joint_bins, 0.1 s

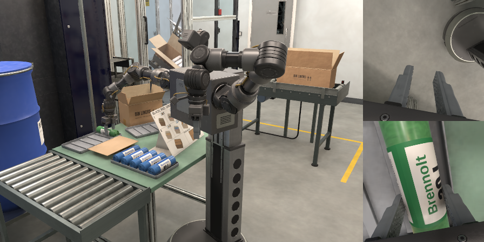R joints 20 94 -59 77 -48 6 -31, 262 -769 35, 4 -10 -99, -94 -35 0, 53. L joints 155 53 -126 132 -81 39 -65, 362 366 391, 0 0 -100, -70 -71 0, 30. Torso joints 746. Base. Camera 1047 1259 826, -54 -78 -32, -82 57 -2

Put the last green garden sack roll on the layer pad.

129 131 129 130 126 129 129 100 128 128 128 128 128 128 128 70 128 128 128 128
